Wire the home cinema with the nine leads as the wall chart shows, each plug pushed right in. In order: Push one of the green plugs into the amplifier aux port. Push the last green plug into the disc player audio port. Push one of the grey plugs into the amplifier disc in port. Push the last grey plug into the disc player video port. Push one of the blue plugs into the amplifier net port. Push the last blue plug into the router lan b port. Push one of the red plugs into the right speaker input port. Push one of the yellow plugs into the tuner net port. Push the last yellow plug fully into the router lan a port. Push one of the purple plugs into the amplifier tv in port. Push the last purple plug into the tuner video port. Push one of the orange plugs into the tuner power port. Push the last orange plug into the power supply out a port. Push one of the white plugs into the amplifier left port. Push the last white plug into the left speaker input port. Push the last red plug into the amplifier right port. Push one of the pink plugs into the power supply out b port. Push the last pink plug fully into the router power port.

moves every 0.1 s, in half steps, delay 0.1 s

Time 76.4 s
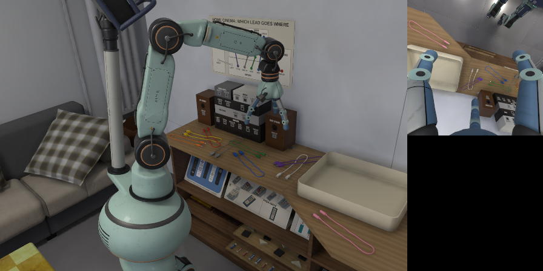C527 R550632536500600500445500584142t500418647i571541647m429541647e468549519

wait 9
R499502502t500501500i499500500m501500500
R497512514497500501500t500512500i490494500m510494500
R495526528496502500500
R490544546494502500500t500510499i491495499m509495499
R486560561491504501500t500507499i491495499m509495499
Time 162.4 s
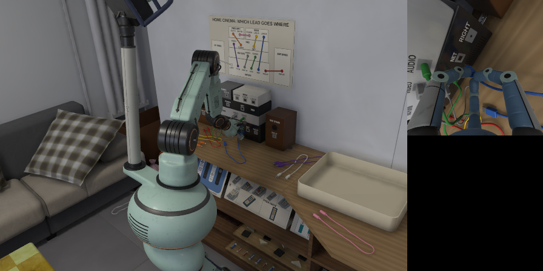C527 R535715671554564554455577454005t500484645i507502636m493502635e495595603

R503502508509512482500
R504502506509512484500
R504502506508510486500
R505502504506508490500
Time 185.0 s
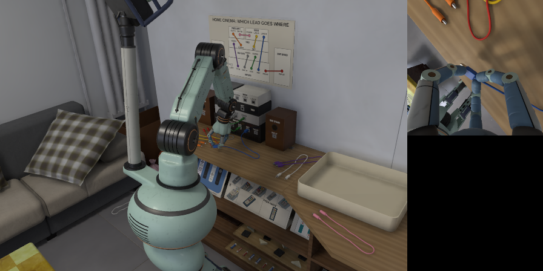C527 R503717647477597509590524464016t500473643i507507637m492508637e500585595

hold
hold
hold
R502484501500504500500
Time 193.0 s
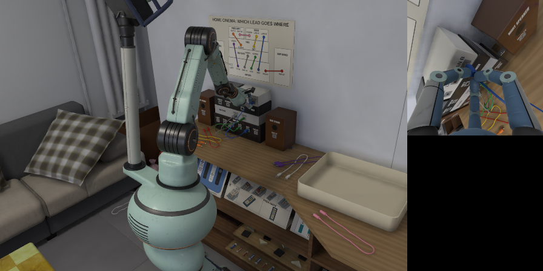C527 R546670668555564554458577452005t500484642i507503636m492503636e493566579

Rt500503496
Rt500503496
R506500507
R509500510
R511498511
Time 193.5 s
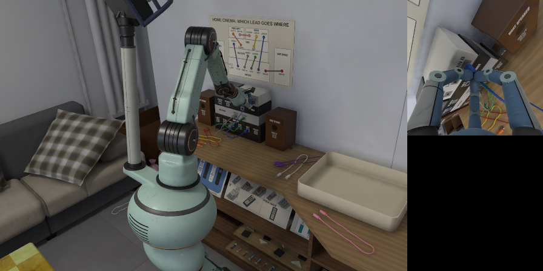C527 R546670669555564554458577452003t500487637i507503637m492503636e493567579

R514498512t500499502
R516500513
R514500512
Rt500500501
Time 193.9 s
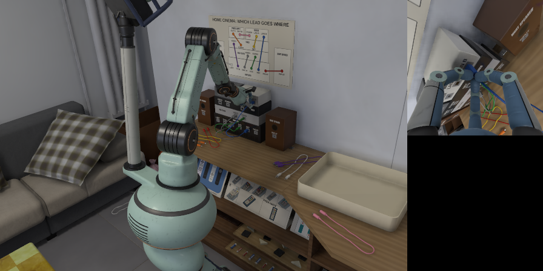C527 R548670670555564554457577452004t500487639i507505637m492505637e493567580

Ri489494493m511494493
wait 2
Rt500498493i507502495m494502495
R510498508t500494494i512505494m489504494
R501488498499500497500t500494495i513505494m488505494
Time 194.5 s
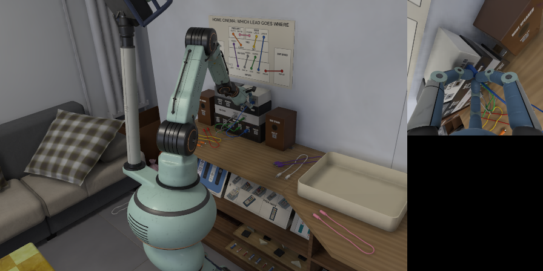C527 R548670671555564554458577452008t500486636i509506634m490507634e494568580

R483476482497496497500i508504498m493503498
R474464463493488497500i501501501m499501501
R475462449488478497500i498500503m502500503
R487474436482468501500i498499502
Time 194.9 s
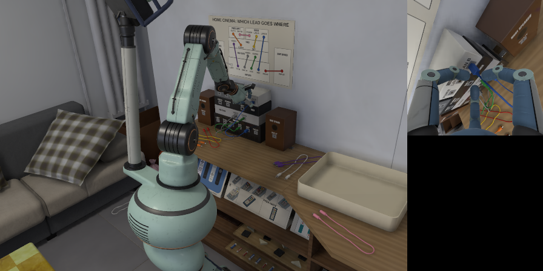C527 R546665667554564554461576448025t500481633i519510630m481510631e491563575

R499492428480464511500
R511506420486472529500
R518514419492482540500
R518516423489474532500
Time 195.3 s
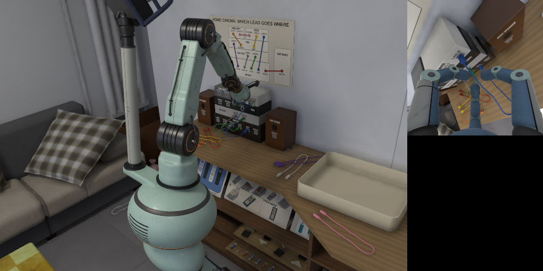C527 R544662652535575557468566432022t500481633i517510632m483510633e491556561

R515516431486462518500
R513514443485458509500
R511512453488458504500
R509510463488462502500
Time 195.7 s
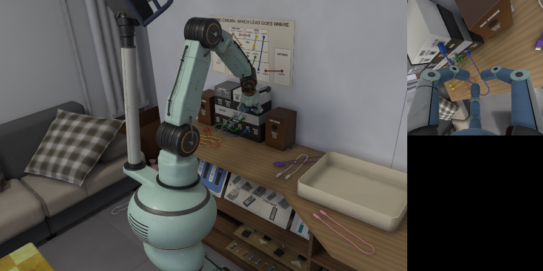C527 R547666636507584554480554419022t500481633i517509632m484510633e497556556

R507508468490468503500
R506508474492474503500
R506504481495480502500
R502502490
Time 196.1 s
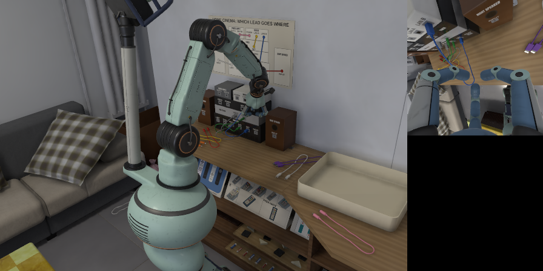C527 R548667630495587550497549413022t500481633i517509632m484510633e500557556

hold
R500502500500498500500
hold
hold
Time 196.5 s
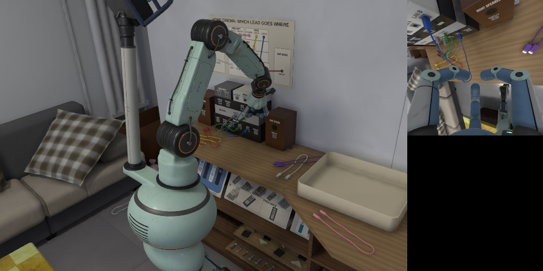C527 R548668629492587548501549413022t500481633i517509632m484510633e501558556

hold
B499502500
B499504500
B500507500
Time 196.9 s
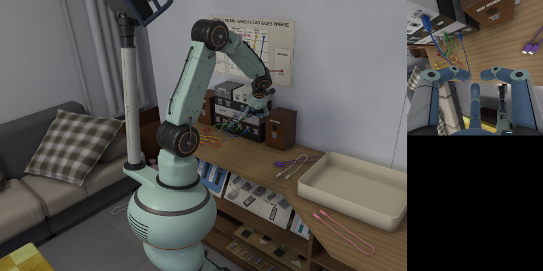C527 R547668629492587548501549413022t500481633i517509632m484510633e501558556

B500510500
B499514500
B499517500
B499519500
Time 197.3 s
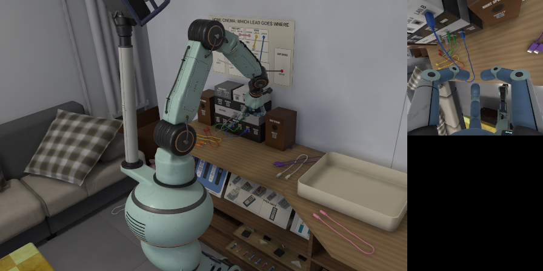C527 R544668632492587548501549413022t500481633i517509632m484510633e498558559

B499521500
B499524501
B499527501
B498529500
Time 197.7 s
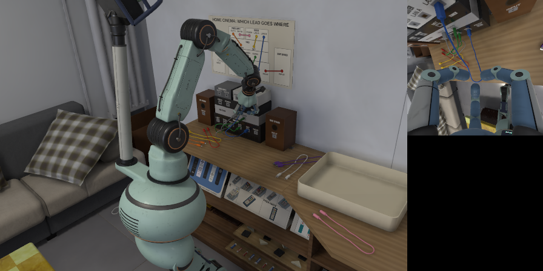C527 R536668639492587548501549413022t500481633i517509632m484510633e491558565

B498531500
B498532501
B498534501
B498536500
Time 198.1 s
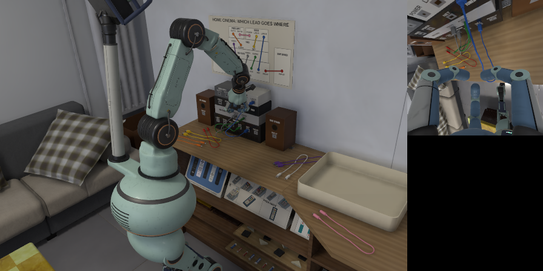C527 R526668648492587548501549413022t500481633i517509632m484510633e481558574

B498537500
B498538501
B498539501
B498539500
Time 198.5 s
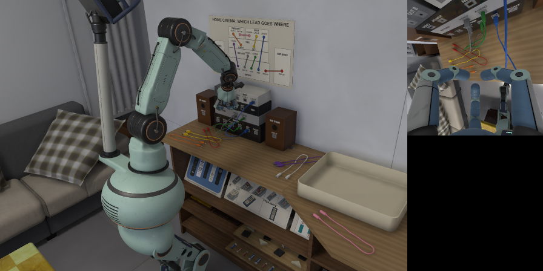C527 R512668660491587548501549413022t500481633i517509632m484510633e466558587

B498540500
B498539501
B498539501
B498539501
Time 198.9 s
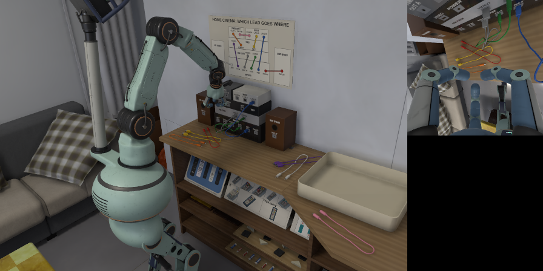C527 R499668671491587548501549413022t500481633i517509632m484510633e453558598

B498538500
B498538500
B498537500
B498535501
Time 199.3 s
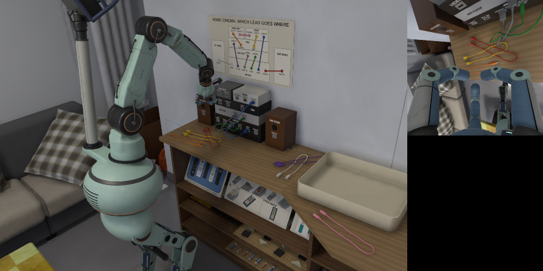C527 R488668681491587548502549413022t500481633i517509632m484510633e443558606

B498533501
B498531501
B498530500
B499528500
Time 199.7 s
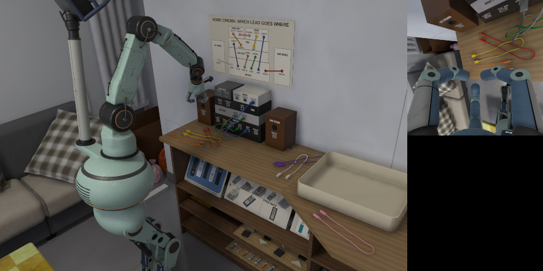C527 R475668691491587548502549413022t500481633i517509632m484510633e430558618

B499525500
B499522501
B499520501
B499518500
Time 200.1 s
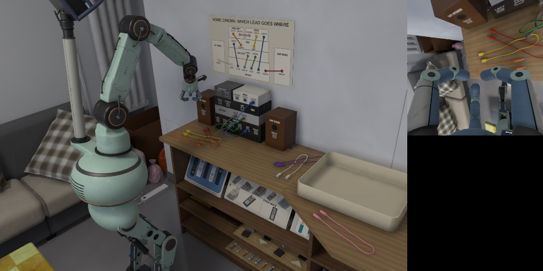C527 R468668698491587548502549413022t500481633i517509632m484510633e424558623

B499515500
B499512500
B499508500
B500505500
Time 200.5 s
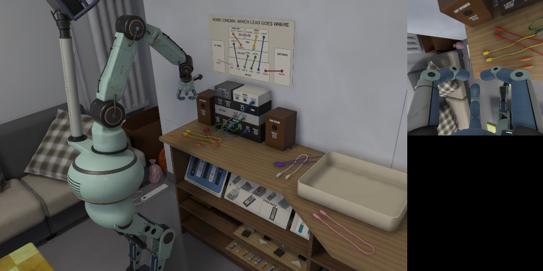C527 R464668702491587548502548413022t500481633i517509632m484510633e419558628

hold
hold
hold
hold
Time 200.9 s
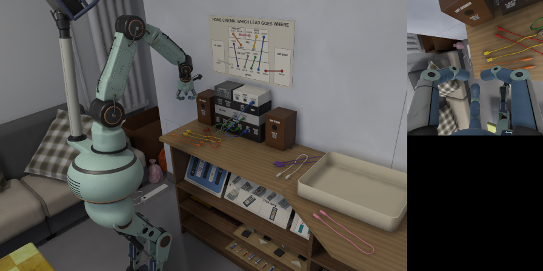C527 R463668702491587548502549413022t500481633i517509632m484510633e418558629

hold
hold
hold
R507516503498502499500
R515534506496502498500
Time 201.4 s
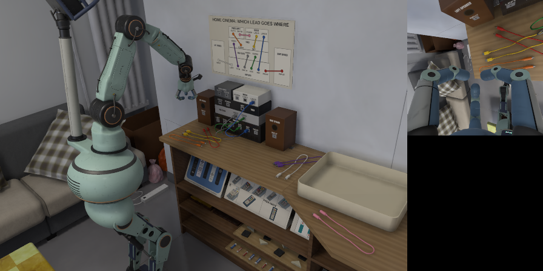C527 R463668702491587548502548413022t500481633i517509632m484510633e418558629

R521556511494504500500
R530572512494506500500
R537590515493506497500
R541602517491506494500
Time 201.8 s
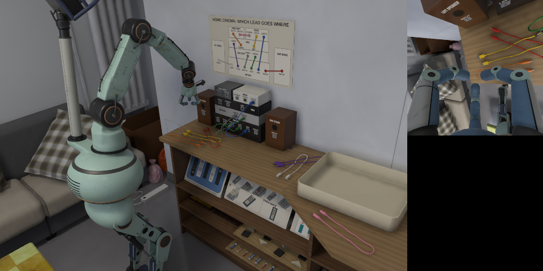C527 R468679704493589545499545411022t500481633i517509632m484510633e425563635

R541606517492506493500
R539602516492506493500
R534590516494506493500
R529576518496504494500
